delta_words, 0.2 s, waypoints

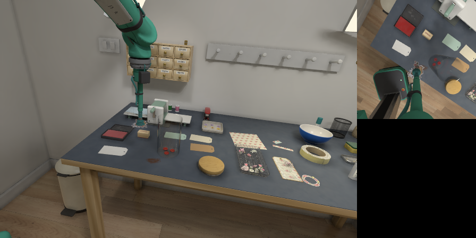R -117 310 624, 0 100 0, 81 0 58, 0. Camera 468, 3 41 91, 100 -8 0

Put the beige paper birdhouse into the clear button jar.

R right 24 up 42 away 12 tipaway 0
